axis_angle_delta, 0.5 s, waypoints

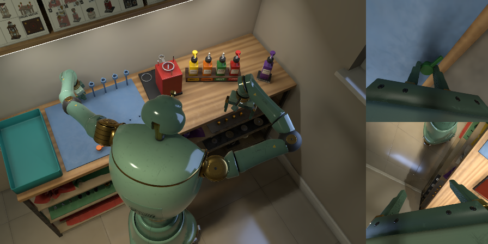R 397 -260 1186, 0 0 -100, 0 100 0, 110. L 440 660 838, 18 -10 -98, 49 87 0, 30. Base. Camera -553 -262 2451, 53 15 -83, 33 -94 4

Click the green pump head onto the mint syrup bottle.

right position: -0.1 0.0 0.0
left position: -9.9 -11.5 11.7; rotation: -0.01 -0.01 1.00 18.7; gripper: 0.0
base: 0.0 0.0 0.0
